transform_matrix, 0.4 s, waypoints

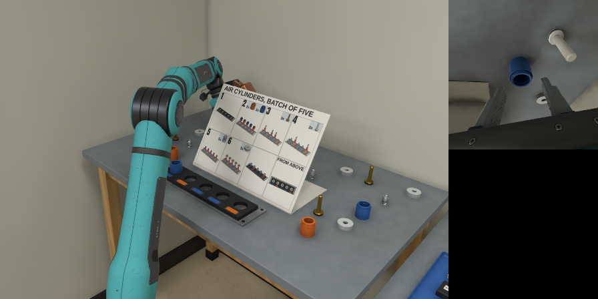R 613 636 68, 29 -29 -91, 71 70 0, 56. Base. Camera 12 -708 664, 35 83 -43, 92 -39 1
matrix: -0.643 0.709 0.290 0.613 0.648 0.705 -0.288 0.636 -0.409 0.003 -0.913 0.068; gripper: 0.056
base: 0.000 0.000 0.000

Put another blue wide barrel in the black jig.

matrix: -0.643 0.709 0.289 0.612 0.648 0.705 -0.289 0.634 -0.409 0.002 -0.913 0.034
